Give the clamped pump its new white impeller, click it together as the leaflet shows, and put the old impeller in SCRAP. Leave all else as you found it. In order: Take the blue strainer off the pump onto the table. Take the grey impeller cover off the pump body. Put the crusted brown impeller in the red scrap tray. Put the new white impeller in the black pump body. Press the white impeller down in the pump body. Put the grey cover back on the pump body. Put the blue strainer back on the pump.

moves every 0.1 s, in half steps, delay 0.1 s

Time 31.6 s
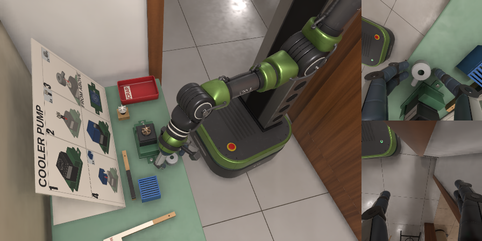C559 R468727491500600500411500454126t500425646i512574647m488574647e533641497 L508702340500600499432500427051t500535646i512466646m488466646e596644394

L497448501
L492442504502502501500t500499500
L486438508502506501500t500495499i500503500m500503500
L481438512500508500500t500498500i500502500m500502500
L475448516500510500500t500494499i500504500m500504500
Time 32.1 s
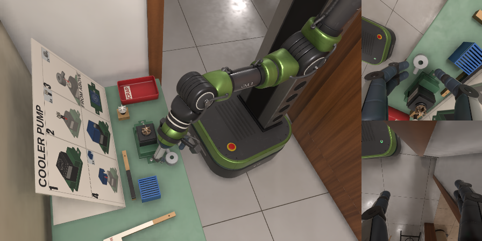C559 R469727491500600500411500454126t500425646i512574647m488574647e533641497 L506692341500600500431500428048t500533645i512467646m488467646e595644393

L472458519500510500500t500499500i500501500m500501500
L468472524500510500500t500501500
L466482528500510500500t500502500
L462490533500510500500t500501500
L462492535500510500500t500499500i500501500m500501500
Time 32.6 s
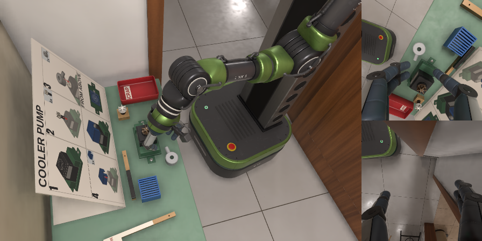C559 R468727491500600500411500454126t500425646i512574647m488574647e533641497 L499685346500600500425500433046t500532645i512469646m488469647e590642393

L461494537500510500500t500499500
L462494535502508501500
L463496536502508501500
L469498533
L480498525500504500500
